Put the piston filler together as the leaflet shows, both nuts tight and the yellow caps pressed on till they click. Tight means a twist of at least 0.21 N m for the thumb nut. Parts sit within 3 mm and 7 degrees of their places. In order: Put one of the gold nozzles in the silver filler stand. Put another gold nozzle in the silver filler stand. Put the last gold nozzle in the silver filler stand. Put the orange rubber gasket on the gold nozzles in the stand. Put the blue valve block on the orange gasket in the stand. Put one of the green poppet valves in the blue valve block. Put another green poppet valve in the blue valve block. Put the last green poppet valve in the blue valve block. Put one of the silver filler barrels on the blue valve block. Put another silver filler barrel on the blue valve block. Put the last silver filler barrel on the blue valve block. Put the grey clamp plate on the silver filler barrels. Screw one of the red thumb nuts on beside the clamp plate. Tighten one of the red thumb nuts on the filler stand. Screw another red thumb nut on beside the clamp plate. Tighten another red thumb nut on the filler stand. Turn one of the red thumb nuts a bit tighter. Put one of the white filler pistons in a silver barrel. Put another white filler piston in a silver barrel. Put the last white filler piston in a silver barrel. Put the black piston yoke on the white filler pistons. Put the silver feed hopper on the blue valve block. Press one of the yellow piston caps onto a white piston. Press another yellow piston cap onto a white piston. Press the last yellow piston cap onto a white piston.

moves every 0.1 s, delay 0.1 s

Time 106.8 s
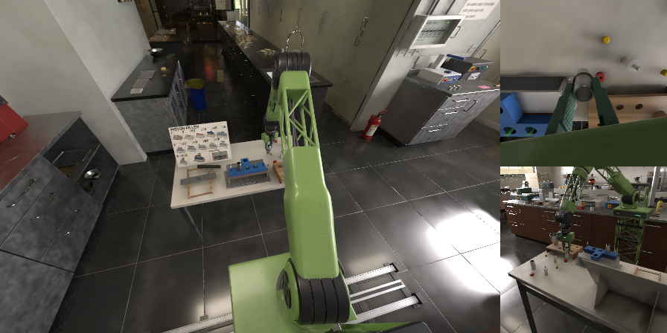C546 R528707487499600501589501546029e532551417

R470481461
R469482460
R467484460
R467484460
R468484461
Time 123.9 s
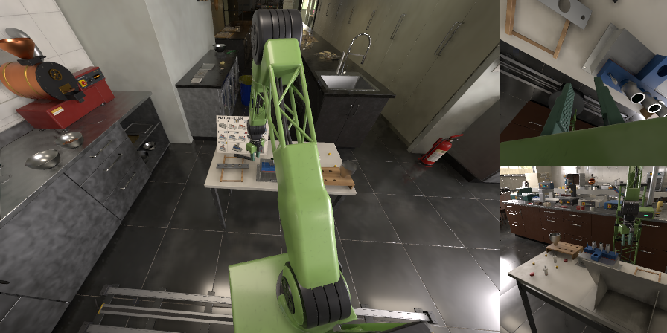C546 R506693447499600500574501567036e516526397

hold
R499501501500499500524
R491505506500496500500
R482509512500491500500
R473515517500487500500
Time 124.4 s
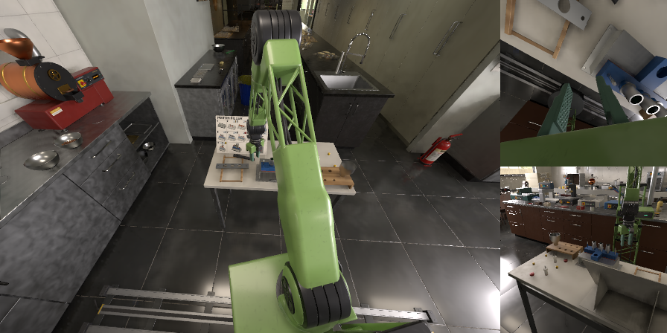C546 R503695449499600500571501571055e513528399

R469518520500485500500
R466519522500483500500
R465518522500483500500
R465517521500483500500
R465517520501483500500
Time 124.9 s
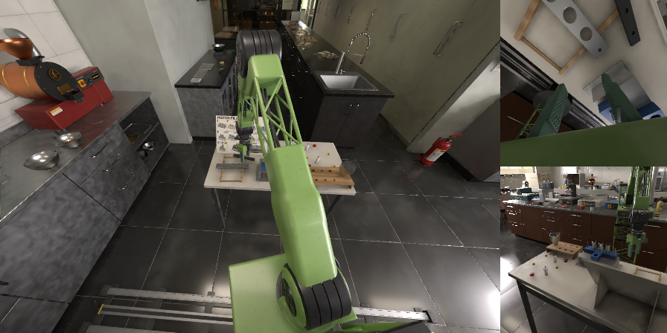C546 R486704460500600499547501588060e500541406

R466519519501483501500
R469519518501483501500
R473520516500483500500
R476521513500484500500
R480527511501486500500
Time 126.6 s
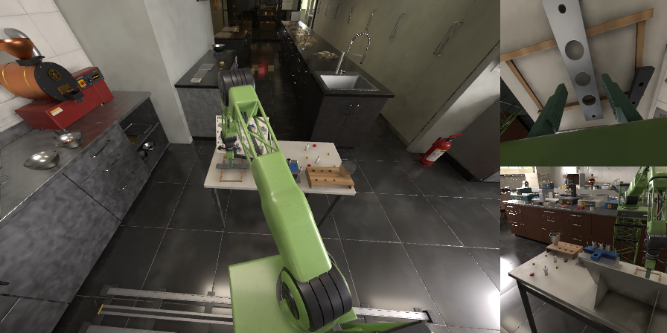C546 R463728473500600499501501600060e485567416

R501514499
R500518501
R500519501
R501515500
R501507499
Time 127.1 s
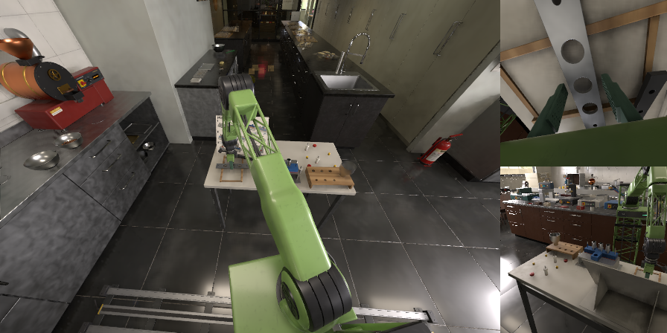C546 R464737473500600499501501600060e484573418

hold
hold
R500501500
R500501500
hold
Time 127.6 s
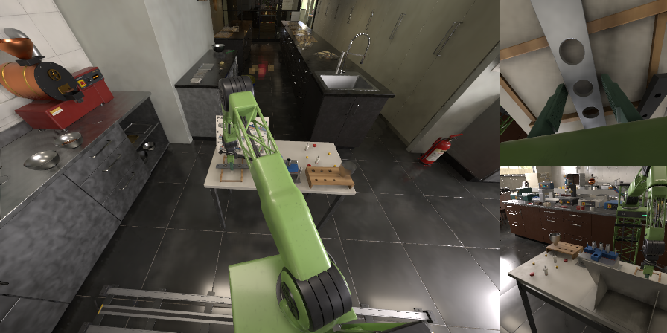C546 R464738473500600499501501600060e484574419

hold
R500500500500500500474
hold
hold
hold
hold
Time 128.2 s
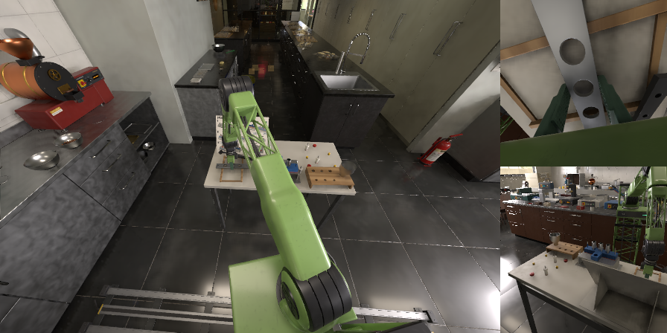C546 R464738472500600499501501600048e484574419

hold
R500492500
R501479501
R501464501
R500453502500501500500
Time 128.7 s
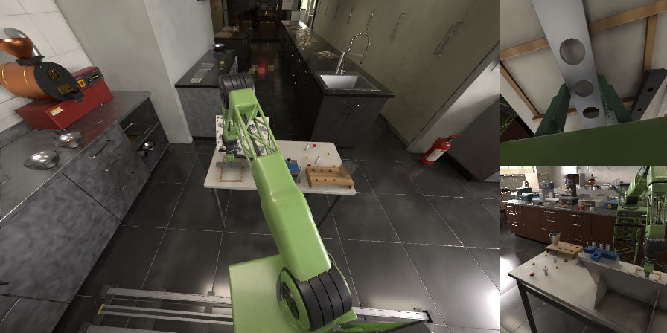C546 R464730473500600499501501600048e485567416

R502448501
R507446498500501500500
R516451495
R526460491499501500500
R535470489
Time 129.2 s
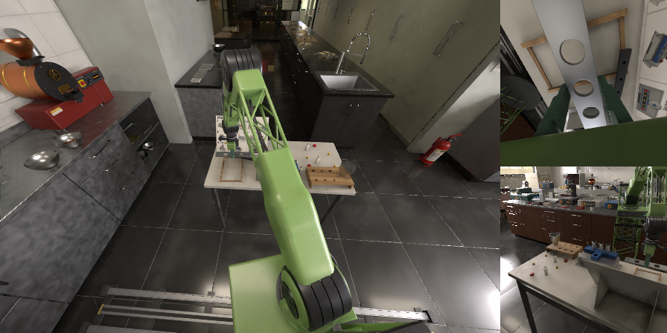C546 R471704471499600500503500600048e493546407

R544480487
R549485485500501500500
R550488486
R549488488
R549489489
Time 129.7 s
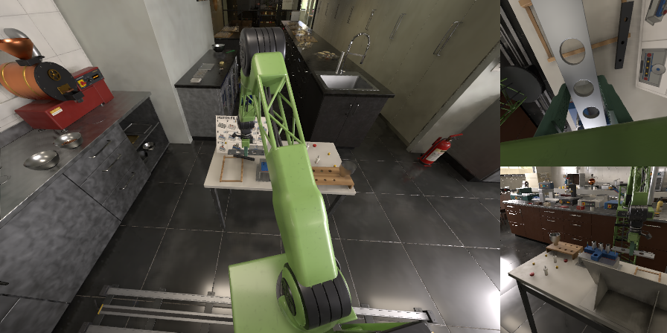C546 R496695464499600500504500600048e511534403

R550490489500501499500
R550491488
R549492486499501500500
R549490486499501500500
R550490487
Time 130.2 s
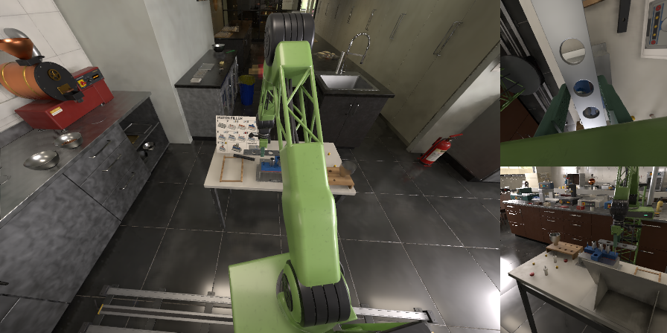C546 R523690457499600499505501600048e529526399

R550492487500501500500
R548498488
R544506488
R531514492500501499500
R514518496
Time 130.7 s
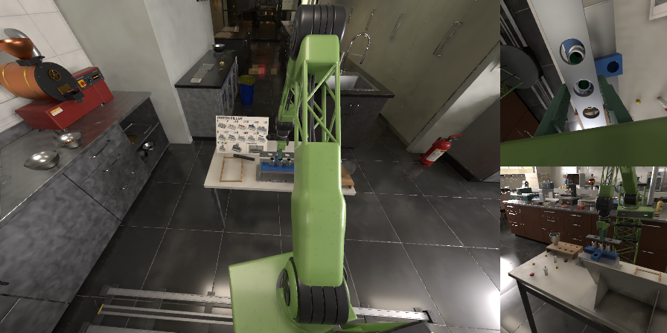C546 R547692451499600499507501600048e545525399

R502514499
R500506500
R500501500
hold
hold
hold
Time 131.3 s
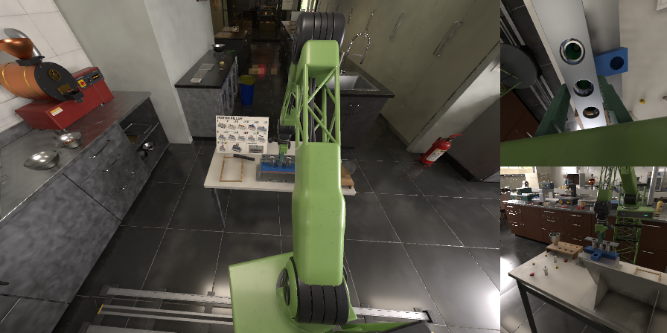C546 R548696451500600499507501600048e546527401

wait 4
R501501500
R502503500
R502505499
R501505499
R500505500
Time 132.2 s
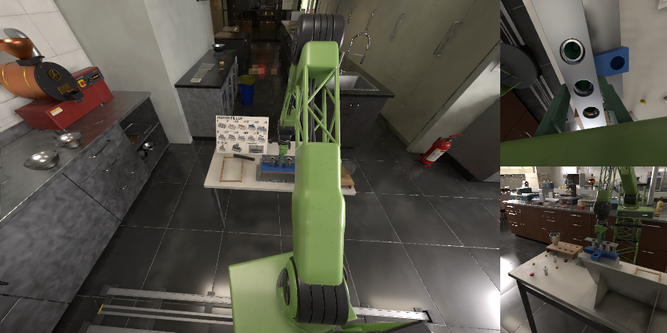C546 R549697451500600499507501600048e547529402

R500505501
R500506501
R500506500
R500506500
R500505500
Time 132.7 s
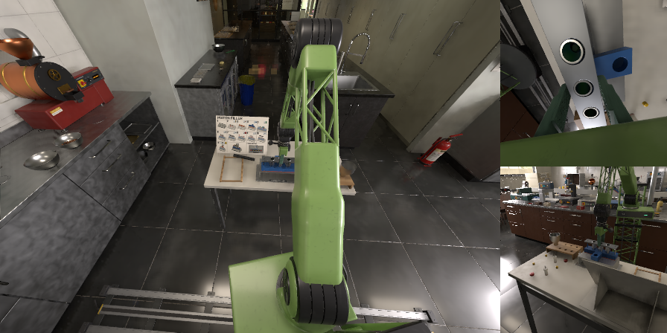C546 R548701451500600499507501600048e547531404

R500505500
R500506500
R500506500
R500506500
R500505500
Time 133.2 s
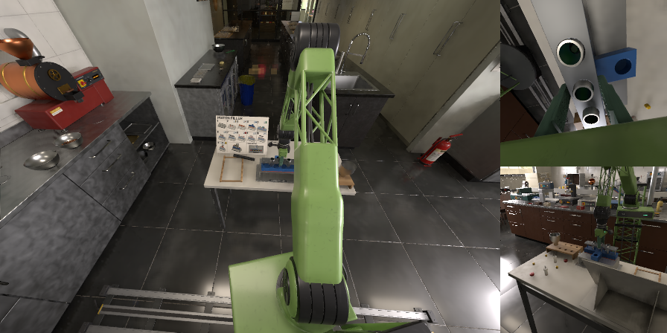C546 R548704451500600499507501600048e547534406

R500505501
R500505501
R500506500
R500506500500500500500
R500504500
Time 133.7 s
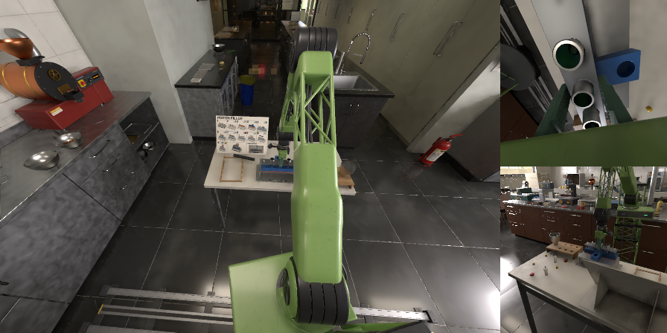C546 R548707451500600499507501600048e547536408

R500499500
hold
hold
R500500500
hold
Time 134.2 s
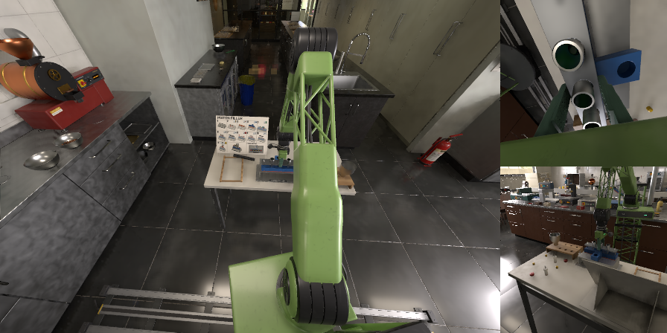C546 R548707451500600499507501600048e547536408

hold
R500500500500500500515
R500500500500500500507
hold
hold
hold
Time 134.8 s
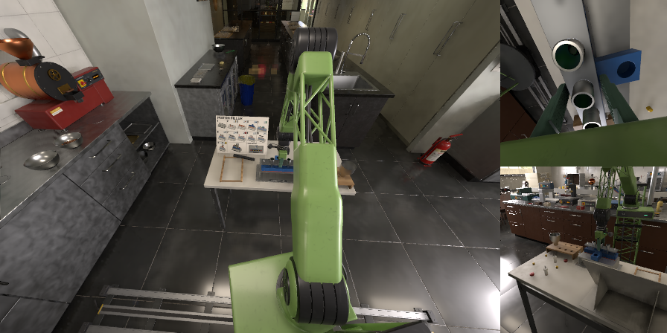C546 R548707451500600499507501600055e547536408

R500494500
R500485499
R501478499
R501477500
R500484501
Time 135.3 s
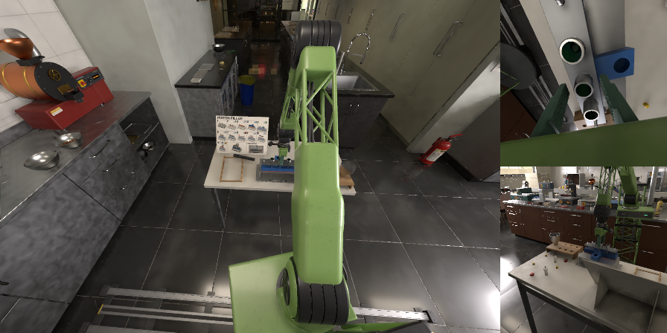C546 R549699451500600499507501600055e547530403

hold
R500499501
hold
hold
B499497500
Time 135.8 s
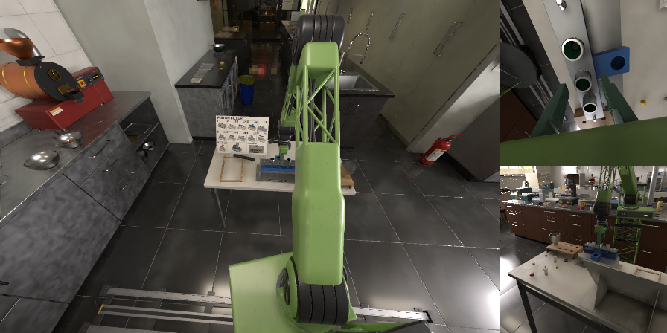C546 R549697451500600499507501600055e547529402

B497490500
B495480500
B493471500
B490463500
B488455500
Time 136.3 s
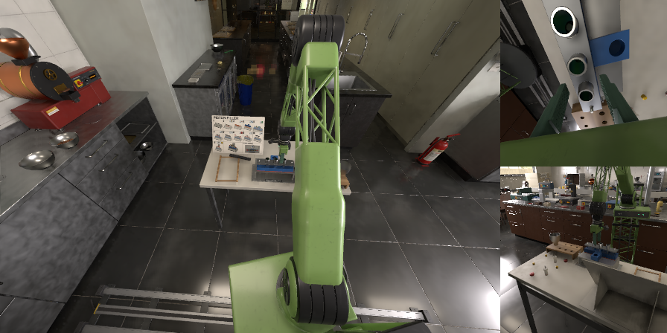C546 R549697451500600499507501600055e547529402

B487449501
B485444501
B484440500
B484437500
B483435500
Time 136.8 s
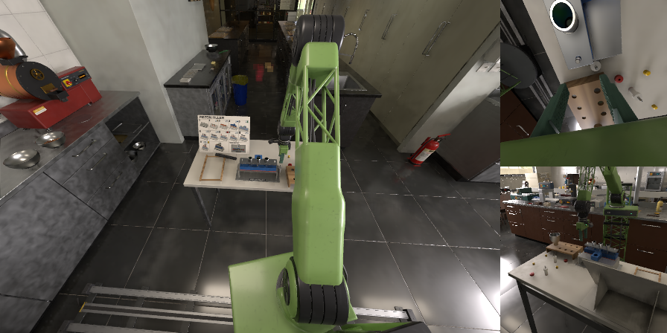C546 R549697451500600499507501600055e547529402

B482435500
B483437501
B485440501
B485444500
B486449500
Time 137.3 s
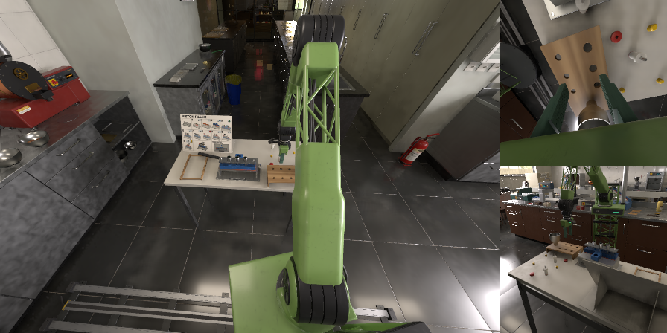C546 R549698451499600499507501600055e547529402

B489455500
B490463500
B492471500
B495479500
B497489500
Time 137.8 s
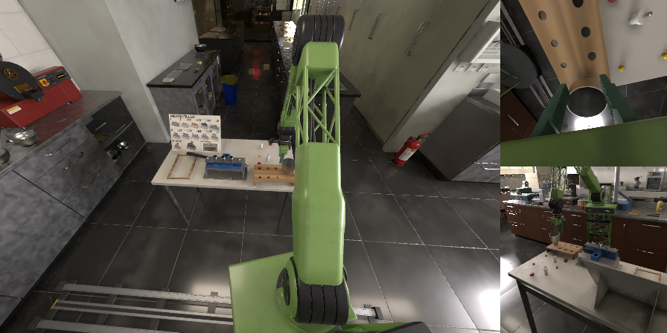C546 R549697451499600499507501600055e546529402

B499497503
B500500510
B500500516
B500500513
hold
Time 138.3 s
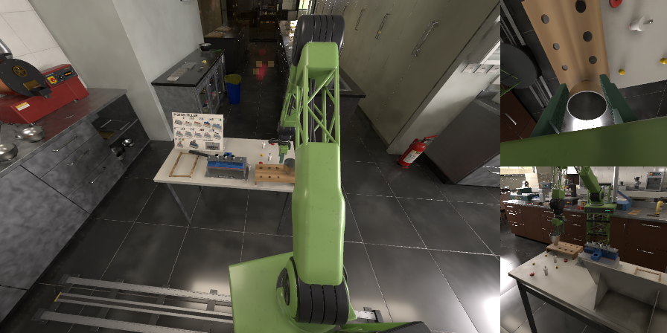C546 R549697451500600499507501600055e547529402

hold
hold
hold
hold
R492507511500496500488
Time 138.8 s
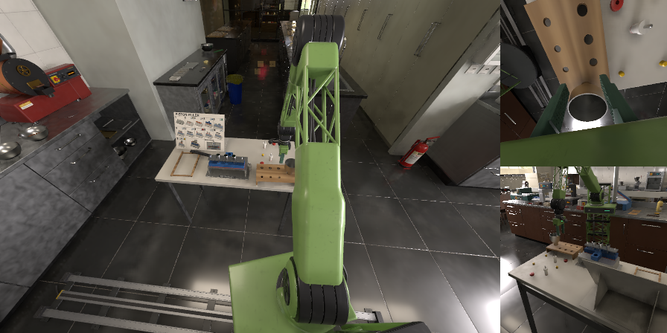C546 R549697451500600499507501600055e547529402

R482514523500492500500
R472521532500488500500
R467524536500486500500
R465525539500486500500
R464526539500485500500
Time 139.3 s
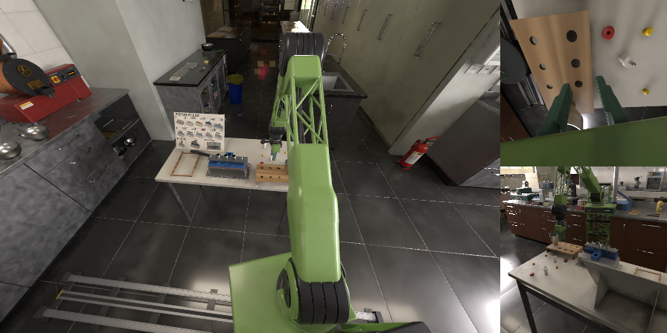C546 R534708468500600499485501599043e536543413

R468526535501484500500
R473529532501484500500
R480537524500487501500
R486543515501491501500
R494537506501495500500
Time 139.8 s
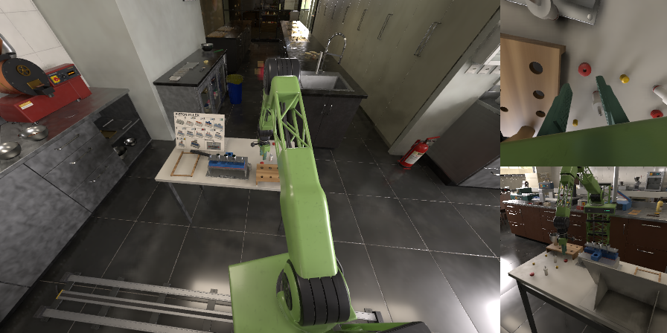C546 R521727482500600498461501592043e526563424

R498526502
R500513500
hold
hold
hold
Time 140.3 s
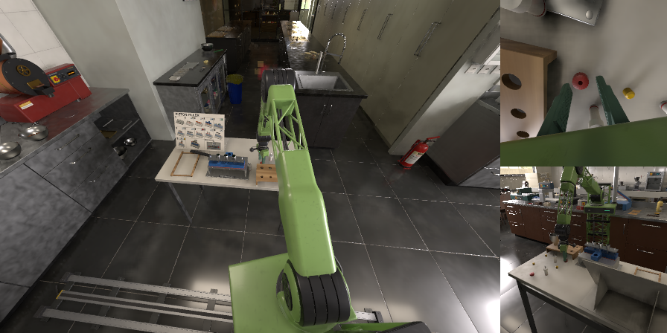C546 R520734483500600499459501591043e526569427

hold
R502503497
R503507495
R502511497
R501513499
R501512500
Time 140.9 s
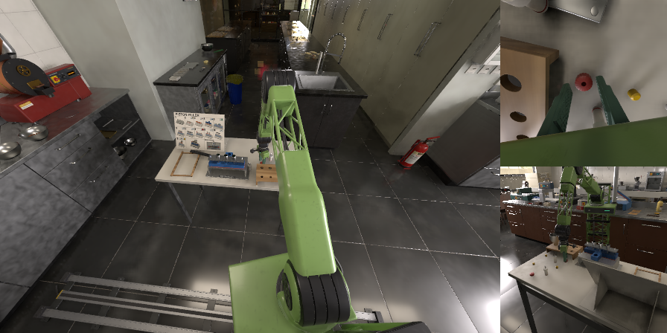C546 R521738481500600499459501591043e526572428

R501509500
hold
hold
hold
hold
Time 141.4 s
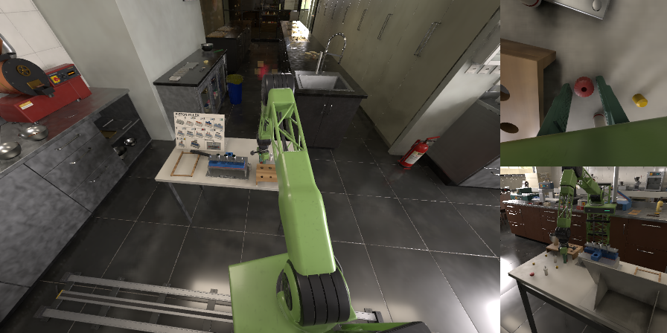C546 R521740482500600499459501591043e526574429

hold
R500500500500500500474
hold
hold
hold
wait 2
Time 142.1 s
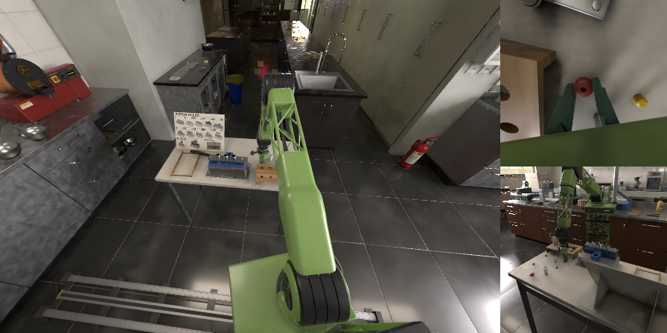C546 R521740482500600499459501591029e526574428

R500492499
R501478499
R501462499500498500500
R500451500500495500500
R491450499500490500500
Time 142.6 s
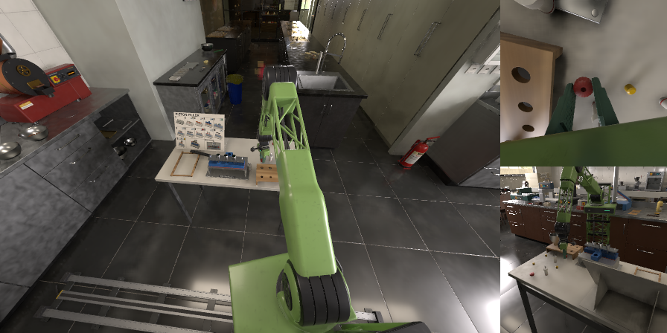C546 R521726481500600499456501590029e527562423

R479456497500485500500
R467467494499483500500
R459475491499482500500
R455481490500481500500
R452484490500482500500
